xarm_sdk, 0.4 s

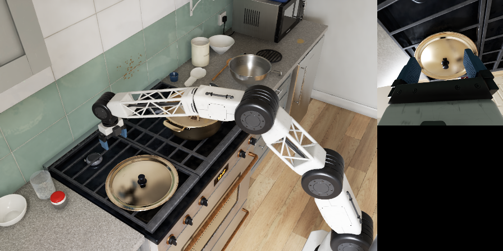R 1031 242 200, 0 0 -100, -13 -99 0, 94. Camera 65 1016 1285, 44 -62 -65, -82 -57 -2
arm.set_servo_cartesian([1031.3, 242.2, 199.8, 179.8, -0.1, -7.3])
arm.set_gripper_position(850)

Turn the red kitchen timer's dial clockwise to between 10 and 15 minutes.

arm.set_servo_cartesian([1054.7, 327.7, 191.4, 179.8, -0.2, 9.6])
